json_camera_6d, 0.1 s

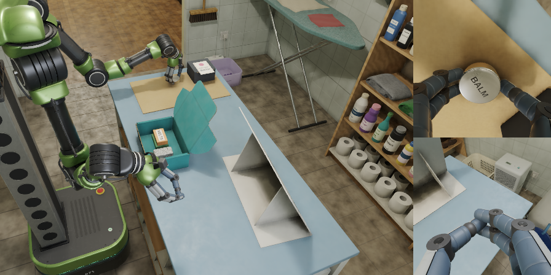R -81 167 952, 67 69 27, -37 63 -69, 0, tips 0 -2 144, 12 -2 143, -12 -2 143. L -166 -311 1761, -5 72 69, 55 -56 63, 46, tips 0 30 144, 12 -33 146, -12 -33 146. Base. Camera 1025, 6 -72 -69
{"right": {"position": [-0.081, 0.167, 0.952], "rotation": [0.642, -0.362, -0.676, -0.368, 0.627, -0.686], "gripper": 0.000, "thumb": [0.000, -0.002, 0.144], "index": [0.012, -0.002, 0.143], "middle": [-0.012, -0.002, 0.143]}, "left": {"position": [-0.166, -0.311, 1.761], "rotation": [-0.836, -0.411, 0.364, 0.546, -0.557, 0.625], "gripper": 0.046, "thumb": [0.000, 0.030, 0.144], "index": [0.012, -0.033, 0.146], "middle": [-0.012, -0.033, 0.146]}, "base": [0.000, 0.000, 0.000]}

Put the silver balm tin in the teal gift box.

{"right": {"position": [-0.081, 0.167, 0.952], "rotation": [0.640, -0.362, -0.678, -0.368, 0.629, -0.684], "gripper": 0.000, "thumb": [0.000, 0.019, 0.130], "index": [0.012, -0.012, 0.137], "middle": [-0.012, -0.015, 0.136]}, "left": {"position": [-0.166, -0.316, 1.758], "rotation": [-0.836, -0.411, 0.364, 0.546, -0.557, 0.625], "gripper": 0.030, "thumb": [0.000, 0.000, 0.132], "index": [0.012, -0.006, 0.139], "middle": [-0.012, -0.006, 0.139]}, "base": [0.000, 0.000, 0.000]}
